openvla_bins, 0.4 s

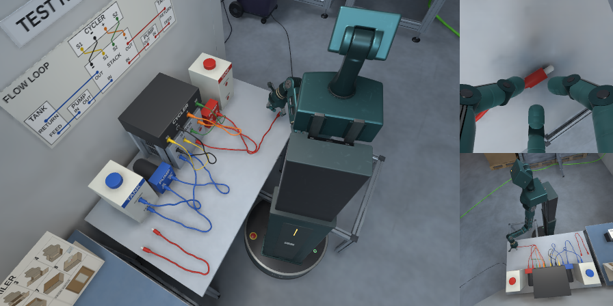R 261 -230 1480, 18 34 92, 98 1 -20, 29, tips 0 -23 153, 20 11 152, -20 11 152. Base. Camera 2055, -6 -50 -86

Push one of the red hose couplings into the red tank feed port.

133 139 154 128 128 127 51 128 128 128 128 128 128 128 128 128 128 128 128
